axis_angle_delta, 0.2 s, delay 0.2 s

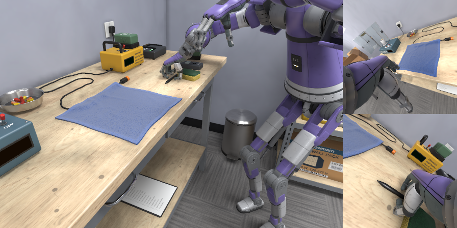R 487 -272 650, 0 0 -100, 70 -71 1, 16, tips 17 26 106, 17 69 107, 6 44 74, -10 40 66. L 480 76 886, 0 0 -100, -100 0 0, 96, tips 15 12 123, 21 -106 124, 4 -106 125, -13 -107 122. Camera 841 687 1039, -30 -82 -49, -94 35 0

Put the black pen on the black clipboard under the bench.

right position: 0.0 0.0 -0.1; gripper: 0.7; thumb: 0.1 0.4 0.0; index: 0.0 -0.8 0.0; middle: 0.0 0.0 0.0; ring: 0.0 0.0 0.0
left position: 0.0 0.0 0.0
